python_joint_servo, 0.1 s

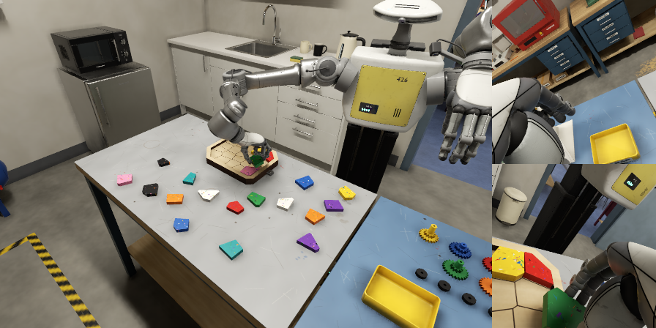R joints 32 77 -29 106 128 -103 -93, 430 -402 930, -14 8 -99, -68 72 16, 40, tips 14 23 134, 25 79 135, 7 79 135, -11 47 60. L joints 102 61 -67 119 80 -90 80, 616 117 1239, 0 0 -100, -100 0 0, 104, tips 9 10 133, 25 -112 135, 7 -113 135, -11 -113 131. Torso joints 706. Base. Camera 1261 -58 1543, -74 -34 -58, -42 91 0
right.servo_j([0.566, 1.343, -0.506, 1.857, 2.232, -1.805, -1.629])
right.gripper.move(0.040)
right.move_thumb(0.014, 0.023, 0.134)
right.move_index(0.025, 0.079, 0.135)
right.move_middle(0.007, 0.079, 0.135)
right.move_ring(-0.011, 0.047, 0.060)
left.servo_j([1.779, 1.068, -1.166, 2.072, 1.398, -1.564, 1.404])
left.gripper.move(0.104)
left.move_thumb(0.009, 0.010, 0.133)
left.move_index(0.025, -0.112, 0.135)
left.move_middle(0.007, -0.113, 0.135)
left.move_ring(-0.011, -0.113, 0.131)
torso.move(0.706)
base.move(0.000, 0.000, 0.000)

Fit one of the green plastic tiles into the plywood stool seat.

right.servo_j([0.523, 1.391, -0.526, 1.948, 2.270, -1.846, -1.753])
right.gripper.move(0.025)
right.move_thumb(0.015, 0.037, 0.132)
right.move_index(0.025, 0.072, 0.134)
right.move_middle(0.007, 0.073, 0.134)
left.servo_j([1.782, 1.066, -1.165, 2.068, 1.400, -1.565, 1.401])
torso.move(0.704)
